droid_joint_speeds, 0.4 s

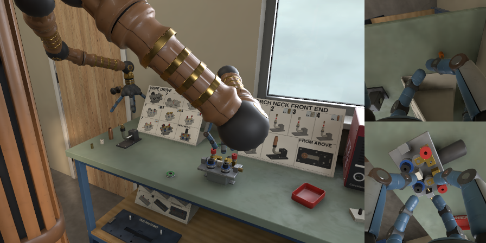R joints 53 48 -94 106 48 -98 100, 599 -172 154, 0 0 -100, 66 -75 0, 48, tips 0 -34 179, 34 0 179, 1 34 179, -34 1 179. L joints 78 65 -100 74 71 -71 -121, 613 645 97, 4 -5 -100, 51 86 -2, 8, tips 0 15 176, 143 0 160, 0 -12 174, -144 0 160. Torso joints 582. Base. Camera -91 -793 606, 57 74 -35, 79 -61 -1

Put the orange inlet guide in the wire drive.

[0.58, 0.10, -0.16, 0.06, 0.07, 0.10, -0.41, 0.75, 0.000, 0.000, 0.000, 0.000, 0.000, 0.000, 0.000, 0.000, 0.000, 0.000, 0.000, 0.000, -0.30, -0.05, 0.09, -0.42, 0.08, 0.12, -0.32, 0.90, 0.000, 0.001, -0.001, 0.000, 0.000, 0.000, 0.000, -0.002, -0.001, 0.000, 0.000, 0.000, -0.002, 0.000, 0.000, 0.000]
